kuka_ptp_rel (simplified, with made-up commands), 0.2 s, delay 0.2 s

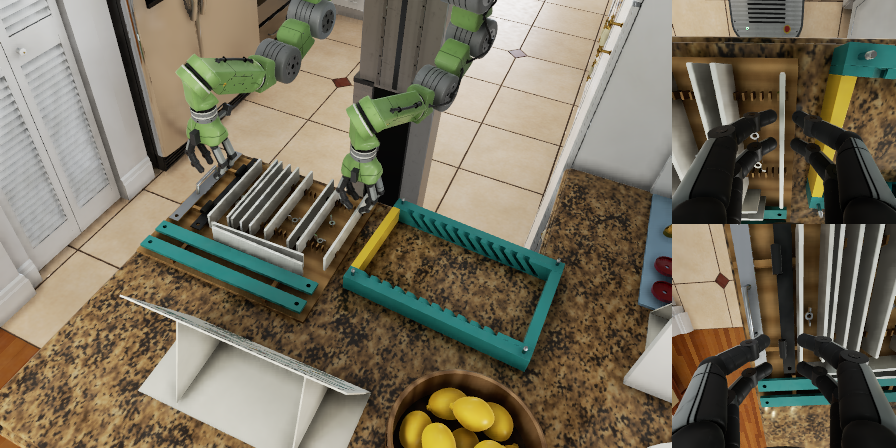R joints 5 8 51 57 68 -157 -25, 557 -237 134, 0 0 -100, 3 100 0, 29, tips 18 -23 147, 18 23 147, -18 23 147, -18 -22 146. L joints -13 -25 71 64 125 141 48, 448 112 79, 0 0 -100, 1 100 0, 16, tips 18 16 147, 18 -16 147, -18 -16 147, -18 16 147. Torso joints 844. Base. Camera 1399 477 1053, -63 -28 -72, -44 90 3

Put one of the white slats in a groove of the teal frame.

L: PTP_REL {A1 -0.02, A2 2.07, A3 -2.49, A4 -0.50, A5 1.23, A6 -1.65, A7 1.63}
L: GRIP(16.4)
